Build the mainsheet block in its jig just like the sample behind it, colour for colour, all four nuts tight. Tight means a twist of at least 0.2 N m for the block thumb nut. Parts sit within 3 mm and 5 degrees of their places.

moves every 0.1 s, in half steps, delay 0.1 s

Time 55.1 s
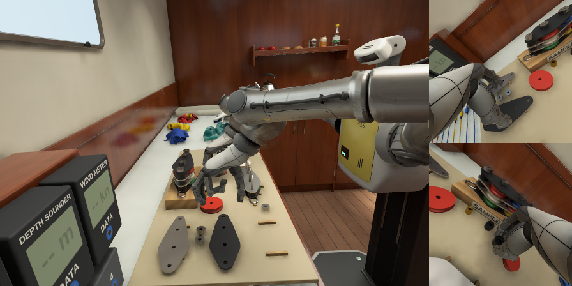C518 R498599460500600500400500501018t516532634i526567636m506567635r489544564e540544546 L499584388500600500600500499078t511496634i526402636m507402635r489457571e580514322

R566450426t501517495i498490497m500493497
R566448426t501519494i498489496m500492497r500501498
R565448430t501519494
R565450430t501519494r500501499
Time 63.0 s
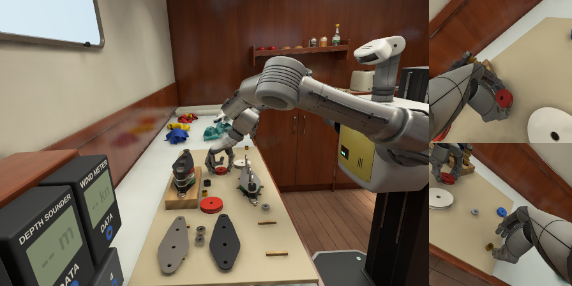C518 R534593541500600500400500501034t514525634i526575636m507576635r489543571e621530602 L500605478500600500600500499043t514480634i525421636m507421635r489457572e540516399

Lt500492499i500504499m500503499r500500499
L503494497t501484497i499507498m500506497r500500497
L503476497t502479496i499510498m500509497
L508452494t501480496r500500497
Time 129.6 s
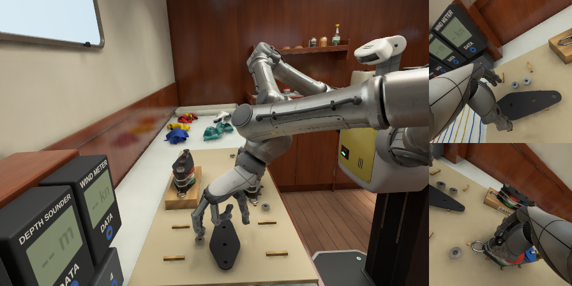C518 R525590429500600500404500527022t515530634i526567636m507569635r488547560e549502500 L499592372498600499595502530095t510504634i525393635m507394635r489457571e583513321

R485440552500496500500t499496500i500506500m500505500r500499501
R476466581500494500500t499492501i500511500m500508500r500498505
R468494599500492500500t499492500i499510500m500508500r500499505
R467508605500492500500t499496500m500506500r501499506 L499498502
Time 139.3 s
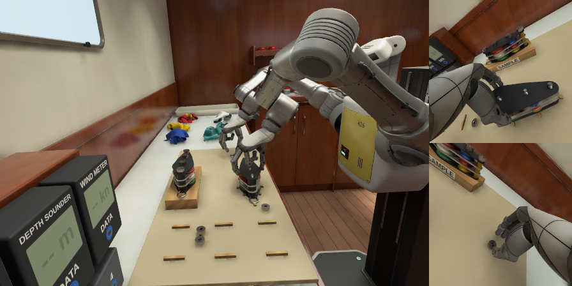C518 R515599517500600499400500501029t515528634i525572636m507574635r489543571e584518586 L525590444496600504596502528073t511494634i526406635m507403635r489453560e554497375

R504524499t501504500i500493499m500495500 L481448453500504500500t499503500i500496500m500497500r500501503
R503510497t501504500m500495500 L468466426500506500500t499506500i500493500m500494500r500502506
Rt500499500i500498499m500495500 L456488408498508499500m500495500r500503507
R501500498m500495500 L452502402499508498500m500498500r500502507
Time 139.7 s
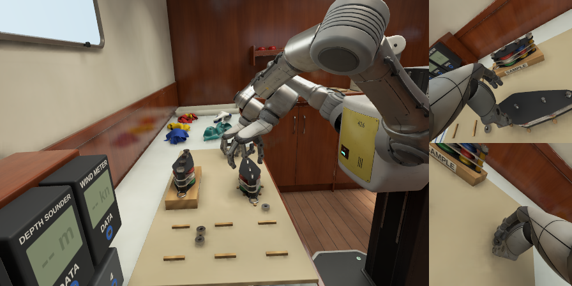C518 R515605517500600499400500501020t515531635i526566636m507568635r489543571e581519586 L520581435496600504597503526079t511496634i525403636m507401635r489454563e560495361

Rm500495500 L452502402498510499500e535532410
Rt501503500m500499500 L454502403498510499500r500500503e540532416
Rt501510498i499496499m500498499r500500499 L456502403498510499500e540534422
Rt502515496i499494498m499496497r500500497 L456502403498512499500r500500501e537538432
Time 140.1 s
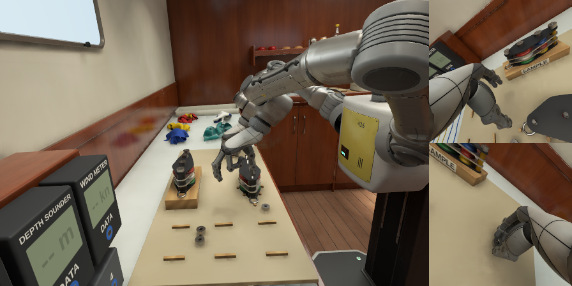C518 R515605517500600499400500501020t515529635i526565636m507564636r489543571e582520586 L510582414498600503598501518084t510499634i526399636m507398635r489456570e568501341

R501494496t501512497 L454502403498512499500e538536436
R499480483500496500500t501511497i499493498m500495498r500500497 L454502403498510499500e535536446
R498466466500492500500t501510498i499492498m500496499r500500497 L454502403498510501500e531534453
R493462433500488500500t501510498r500500497 L454502403499510502500e527532460
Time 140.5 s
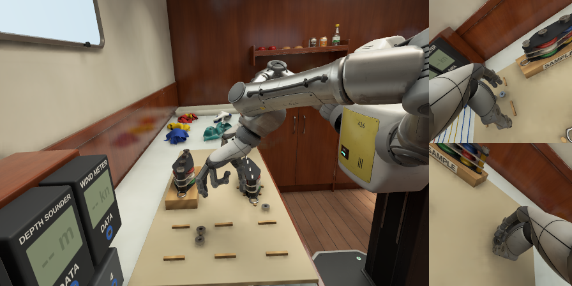C518 R514604515500600500400500500016t515532634i526566636m506563635r489543568e581519585 L500583393500600502600500510085t510499634i526399636m507398635r489456571e577509327

R491464405500482500500t500511498r500500497 L454502403500510500500
R490466393502478501500t501511497r500501497e438476436 L454504403498510499500
R492466393500474500500t501512497r500501497e445476433 L456502410498508501500
R498464395498472499500t501512497r500501497 L467500430499506502500
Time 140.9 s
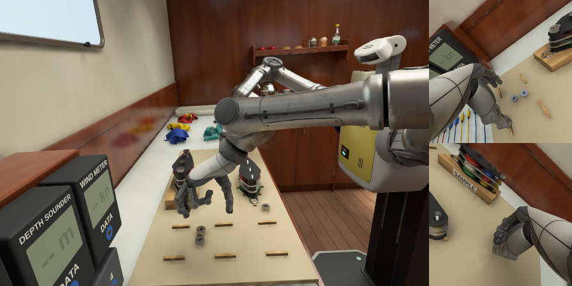C518 R512596497500600500401500487016t515531635i527565636m506563635r489544564e571514575 L489584372501600501600499502085t510499634i526399636m507398635r489456571e582516319

R509462394498472499500t501512497i498492497 L479498452
R517462394498472501500t501514496i498491497m500496498r500501498 L490498476
R524464397498470501500t501515496m500495498e466482440
R532464399500470500500t501515496i498490497r499502499
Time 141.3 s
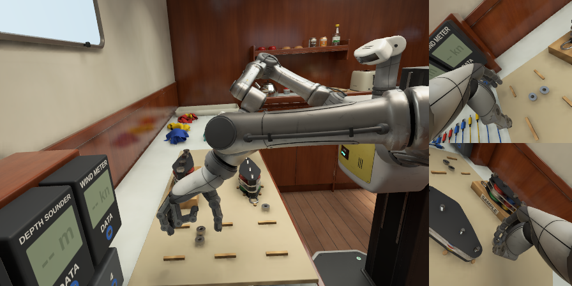C518 R513589474500600500405500467016t515532634i526565636m506563635r489545561e562510562 L484584361500600501600500499085t510499634i525399636m507398635r489456571e584519317

R539464403500474500500t501515496
R542466402498476501500t501515496
R541474410498480501500t501515496
R529500438498486499500t501515496e479496450
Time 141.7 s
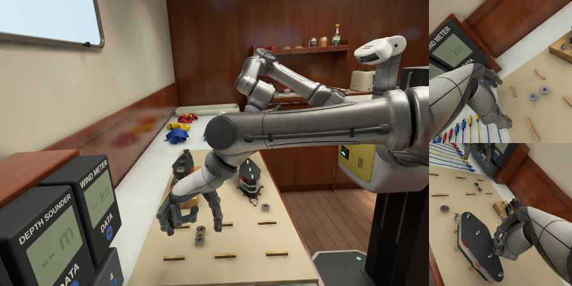C518 R521581452500600501414500449016t515532634i526565636m507562635r488547560e556505547 L484584361500600501600500499085t510499634i525399636m507398635r489456571e584519317

R516520467t500515496
R507518490t500515496
Rt500515496
Rt500515496
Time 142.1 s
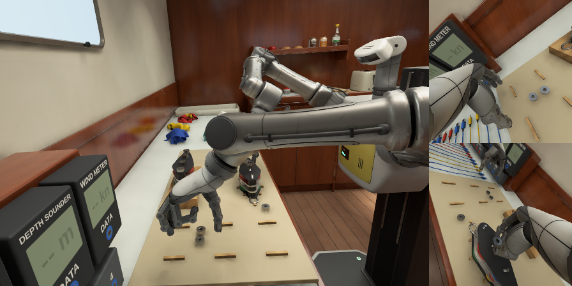C518 R525583443500600500417500444016t515532634i526565636m507562635r488547560e553504539 L484584361500600501600500499085t510499634i525399636m507398635r489456571e584519317

Rt500515496
Rt500515496
Rt500515496
R501500504t500515496 L503496505
Rt500515496m500496498 L502496507
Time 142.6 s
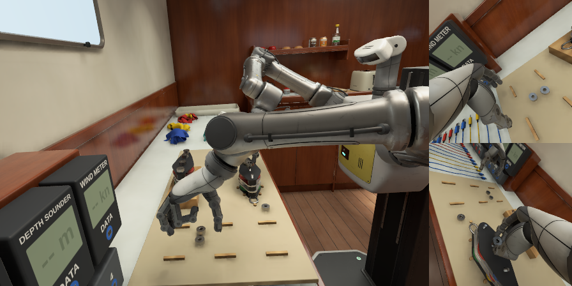C518 R525583443500600500417500444016t515532634i526565636m507562635r488547560e553504540 L484584361500600501600500499085t510499634i525399636m507398635r489456571e584519317

Rt500515496
Rt500515496
Rt500515495 L502498501
Rt500515495
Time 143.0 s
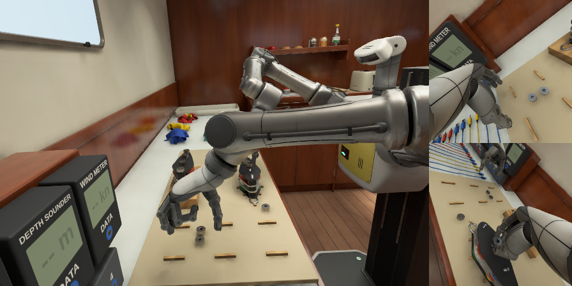C518 R525584443500600500417500444016t515532634i526565636m507562635r488547560e553505540 L484584361500600501600500499085t510499634i525399636m507398635r489456571e584519317

R501498502t500515496
R499500504t500515496
R497504503t500514496i497489496
R499508504t500515496
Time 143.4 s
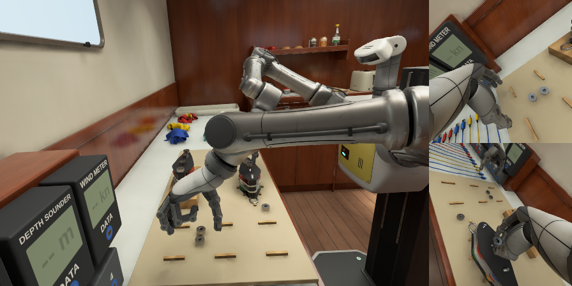C518 R525584443500600500417500444016t515532634i526565636m507563635r488547560e553505540 L484584361500600501600500499085t510499634i525399636m507398635r489456571e584519317

R501510502t500515496
R504510501t500515496
R504510501t500515496
R501508502t500515496
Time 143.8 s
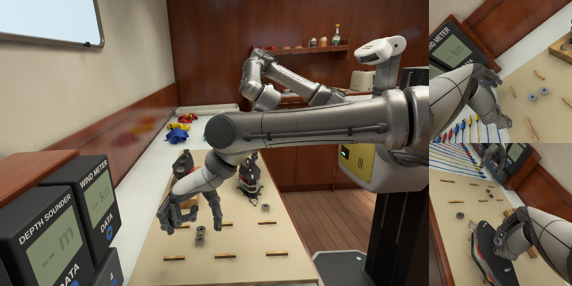C518 R524586443500600500417500444016t515532634i525565636m507562635r488547560e552506540 L484584361500600501600500499085t510499634i525399636m507398635r489456571e584519317

R501504502t500515496
R501502502t500516496i499490497
R501502502t499516496m500497499
Rt499516496
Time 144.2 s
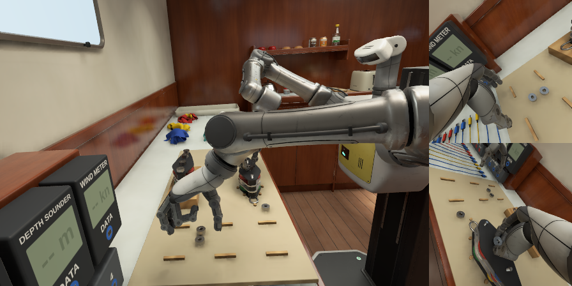C518 R524587443500600500417500444016t515531634i526565636m507562635r488547560e551506540 L484584361500600501600500499085t510499634i525399636m507398635r489456571e584519317

R502498501t499516496
Rt499516496
Rt499516496
Rt499516496
Rt499516496
Rt499516496
Rt499517495
R504500499t499517495
R506500500500514500500t499517494i498490496
R506500500500554500500t499517495
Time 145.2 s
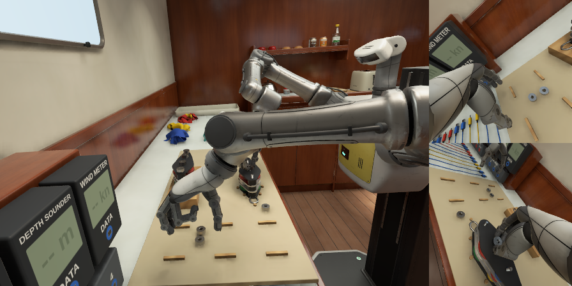C518 R524587443500600500417500445016t515531635i526565636m507562635r488547560e551506539 L484584361500600500600500499085t510499634i525399636m507398635r489456571e584519317

R504502499500592500500t499517495m500496498
R505500497502608501500t499516495i497489496e500460381
R505500497502610501500t499517495
R502500499501612502500t499517495
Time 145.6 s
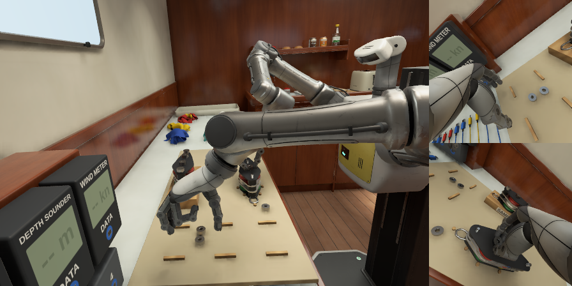C518 R525587444501600499400501507016t515532634i526565635m507563635r488547560e552499523 L484584361500600500600500499085t510499634i525399636m507398635r489456571e584519317

R502500499501612502500t499517496
R502500499502610501500t499517495e494514402
R502500499502610501500t499517495
R501500498502610501500t499517495
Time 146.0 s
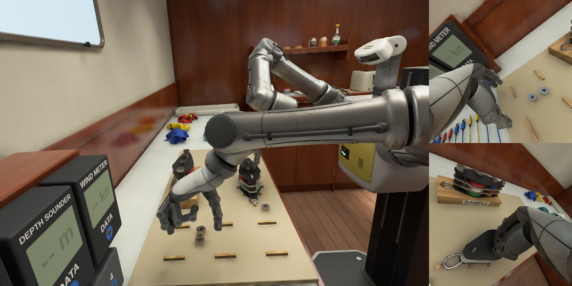C518 R525587444500600499437500578016t515531634i525565635m507563635r488547560e551499502 L484584361500600500600500499085t510499634i525399636m507398635r489456571e583519317

R501500498500610500500t499517495
R500502500500610500500t499516495e487536461
R500502500500610500500t498516495e493526469
R500500500500610500500t498516495
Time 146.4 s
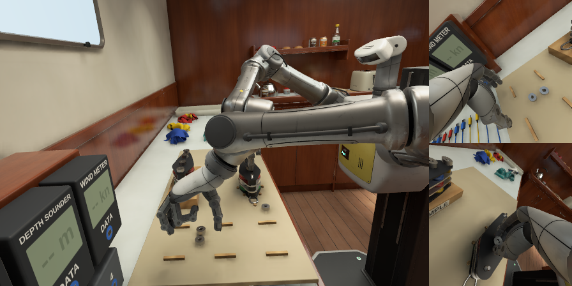C518 R526588443500600500514500599016t515532634i525565635m507563635r488547560e549505492 L484584361500600500600500499085t510499634i525399636m507398635r489456571e583519317

R498500501500612500500t498516495e476536512
R497500503498612499500t498516495
R499500504498610499500t498516495
R499500504498610499500t498516495
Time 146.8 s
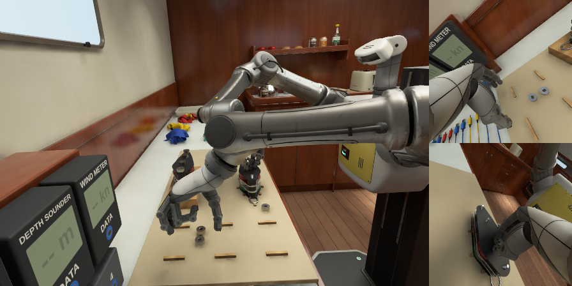C518 R526587443500600500582500558016t516532634i525566635m507563635r488547560e545511494 L484584361500600501600500499085t510499634i525399636m507398635r489456571e583519317

R499500504498612499500t498516495
R501500504498612499500t498516495
R500500506498610499500t498516495
R500500506498612499500t498516496e519478591
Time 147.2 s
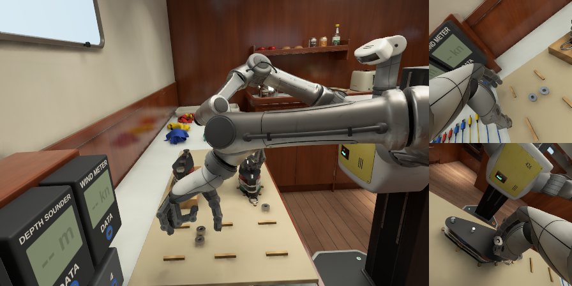C518 R525588442500600501598501480016t515532634i525566635m507563635r488547560e543512509 L484584361500600501600500499085t510499634i525399636m507398635r489456571e584519317

R501500504498612499500t497516496
R503500505498612499500t497516496
R503500505498612501500t497516495
R503500505498610501500t497516495i499489497m500496499
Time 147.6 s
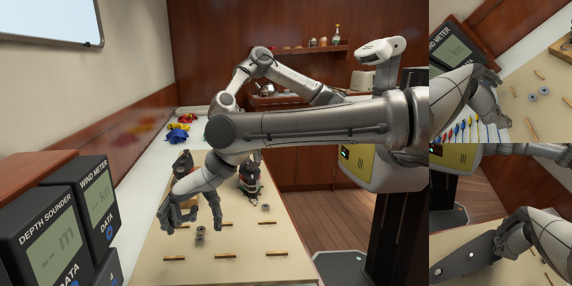C518 R525588442500600501552501415016t515532634i525565635m507563635r488547560e549505527 L484584361500600501600500499085t510499634i525399636m507398635r489456571e584519317

R505500506498610501500t497516495
R505500504498610501500t497516495
R506500502498610501500t497516495
R506500500499610502500t497517495
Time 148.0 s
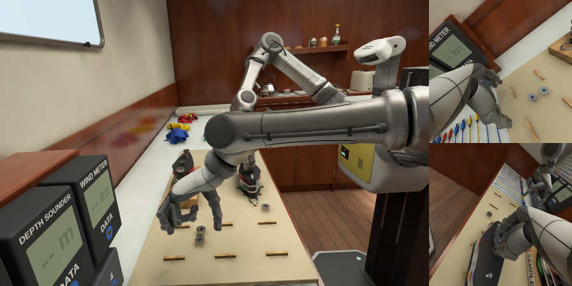C518 R524588443501600500474500403016t515531634i527565636m507563635r488547560e561491533 L484584361500600501600500499085t510499634i525399636m507398635r489456571e584519317

R506500500500612500500t497517495e573414380
R506498500499612502500t497518495i498491497e573432365
R504498501501610502500t497518495e569452360
R504500501503608503500t502519495i498493498m499494497e561472364
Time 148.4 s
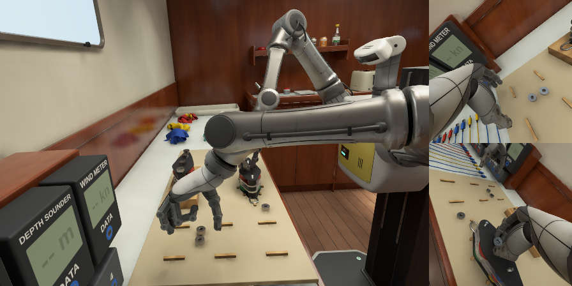C518 R524588443501600498412500453017t515530634i526564635m507562635r488547560e576474512 L484584361500600501600500499085t510499634i525399636m507398635r489456571e584519317

R506500502503598503500t502519495e542490385
R506500500504558501500t502519495e520500431
R504500499504520501500t502518495i498491497
Rt501517495
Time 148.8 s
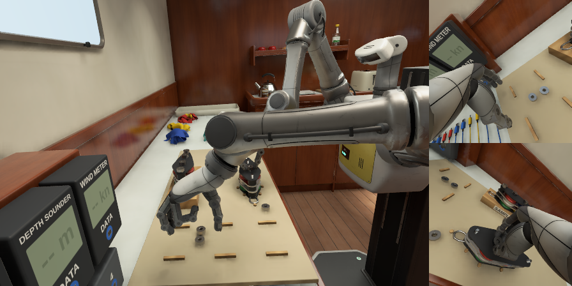C518 R525588443501600499400501507016t515531634i526565636m506562635r488547560e585470491 L484584361500600501600500499085t510499634i525399636m507398635r489456571e583519317

Rt501517495
Rt501512497i499493498m500496498
R502496499t500503499i500498499m500499499e492504506
R502494499t500499500i500501500m500501500e488504511
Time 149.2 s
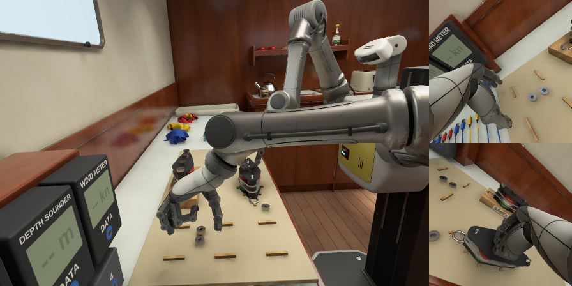C518 R525588443500600500400500507016t515531634i526565636m506562635r488547560e586470490 L484584361500600501600500499085t510499634i525399636m507398635r489456571e583519317

Re491504508
R502496499500490500500i500501500m500501500e480506525
R504498499500450500500t500500499i500501500e427532614
R502498501498410499500t500497500i500503500m500503500e399558679
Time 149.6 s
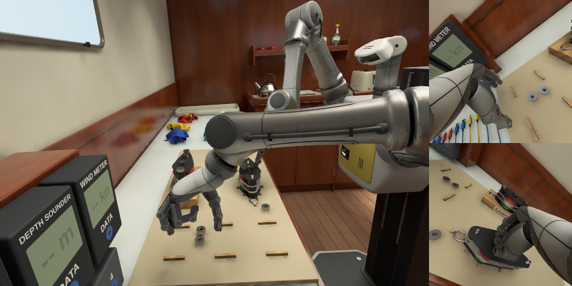C518 R525587443500600501400500499021t515529635i526567636m506565636r488547560e584471494 L484584361500600501600500499085t510499634i525399636m507398635r489456571e583519317

R500500506496392499500t499494500i500508500m500508499r500498503
R501500502498386499500t499496500m500510499r500499505
R504498499498386499500t500499500m500507500r500499506
R504498499498386499500t500502500r501499506
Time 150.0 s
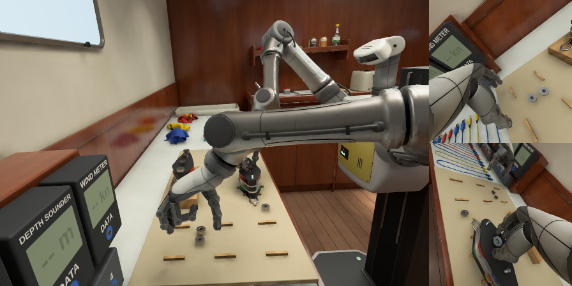C518 R525587443499600501430500428033t514525634i526574636m506574635r488545564e568481525 L484584362500600500600500499085t510499634i525399636m507398635r489456571e583519317

R502498501499388498500m501499501r501499505e486506477
R501498502499388498500i500499499r501498504
R502500507499386496500e448544472
R503500503499386496500e428574489
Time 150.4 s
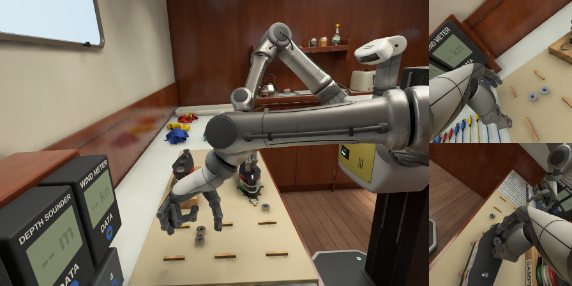C518 R525587442499600500506500400031t515527634i526574635m507574636r490544570e565484523 L484584361500600501600500499085t510499634i525399636m507398635r489456571e584519317

R503502505501388498500r500500501e416596494
R502502507502390499500e426588470
R500500506503388497500
R504500501503386497500
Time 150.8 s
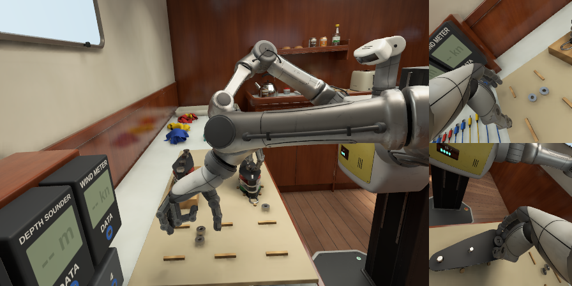C518 R525587443499600499578501438031t515527634i526574635m507574636r490543571e551499521 L483584362500600500600500499085t510499634i525399636m507398635r489456571e584519317

R504500499502388499500e472542404
R504498501502388499500
R504498501502388499500e496522407
R504498501504388499500
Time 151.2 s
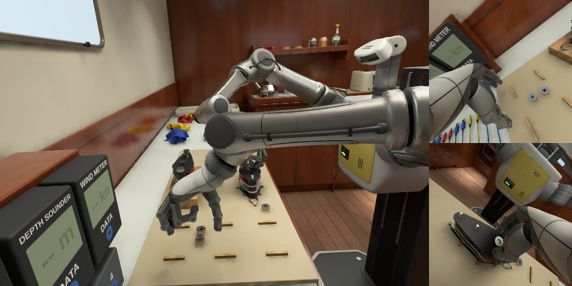C518 R525587443500600498599500516031t515527634i526574635m507574636r490543571e545508504 L484584361500600501600500499085t510499634i525399636m507398635r489456571e584519317

R504498501504386501500e517492422
R504498501504386501500e528476435
R504496501504388501500
R504496501502388501500e529468473
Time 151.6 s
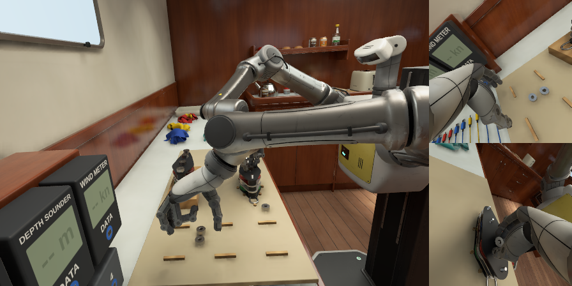C518 R525587443501600499554500584031t515527634i526574635m507574636r490543571e549505490 L484584361500600501600500499085t510499634i525399636m507398635r489456571e584519317

R502498501501388502500
R502498501501388502500
R504496501501386502500
R503496503501386502500
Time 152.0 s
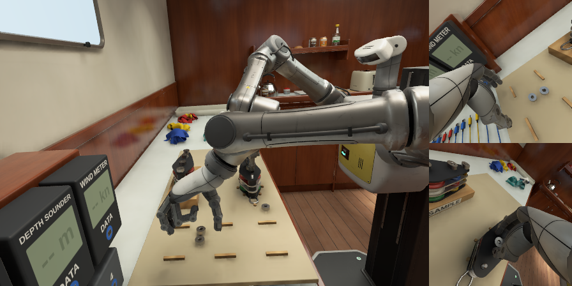C518 R525587443501600499475501597031t515527634i526574635m507574636r490543571e554498489 L484584361500600501600500499085t510499634i525399636m507398635r489456571e583519317

R503496503501388502500
R502498501500388500500
R502498499500388500500
R504498501499388502500e496502603
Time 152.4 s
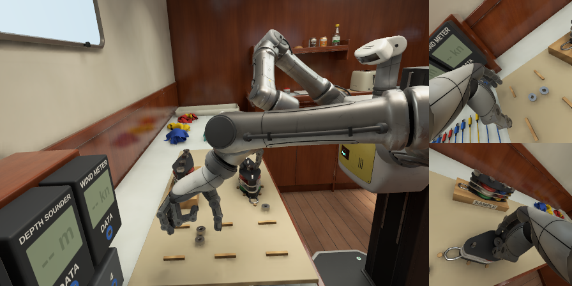C518 R525587443501600500411500546031t515527634i526574635m507574636r490543571e557492502 L484584361500600501600500499085t510499634i525399636m507398635r489456571e583519317

R504498501499386502500
R504498501498398499500
R503498503498438501500
R503498503498478501500
